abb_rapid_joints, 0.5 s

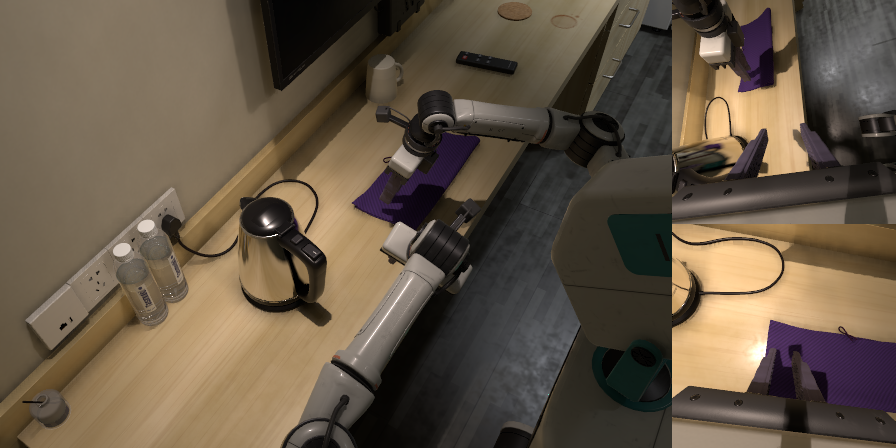R joints 95 52 -79 88 -99 89 34, 588 -320 805, 34 0 -94, 1 -100 1, 30. L joints 107 13 -78 104 -92 78 4, 427 -106 890, 34 -41 -85, -94 -7 -34, 60. Torso joints 126. Camera 151 481 1739, 39 -53 -75, -84 -54 -5
T_ROB_R: MoveAbsJ [94.9,52.2,-79.2,87.7,-99.2,88.7,34.0], vmax, fine, tool0;
T_ROB_R: g_MoveTo 29.7;
T_ROB_L: MoveAbsJ [106.9,13.3,-77.6,103.6,-91.8,77.8,4.0], vmax, fine, tool0;
T_ROB_L: g_MoveTo 59.7;
Set_torso [126.0];

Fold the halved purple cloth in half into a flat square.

T_ROB_R: MoveAbsJ [90.6,51.8,-80.6,90.6,-102.2,84.6,40.2], vmax, fine, tool0;
T_ROB_L: MoveAbsJ [106.9,13.3,-77.7,103.4,-91.8,77.8,3.9], vmax, fine, tool0;
